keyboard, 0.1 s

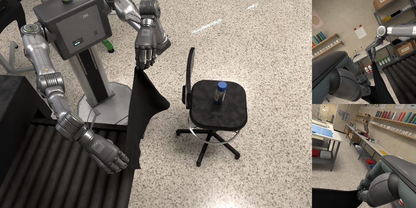R -183 906 368, 36 93 -3, 69 -29 -66, 0, tips 18 45 149, 25 60 149, 5 60 150, -15 57 145, -33 60 130. L -123 796 762, -14 90 -41, 3 42 91, 0, tips 17 -47 149, 25 -61 150, 5 -58 150, -15 -57 145, -33 -60 130. Camera 2145, -5 82 57, 100 7 0

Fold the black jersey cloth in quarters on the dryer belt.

R> a1 f1 s6 k2 e1 L> a2 f17 s3 i1 q2
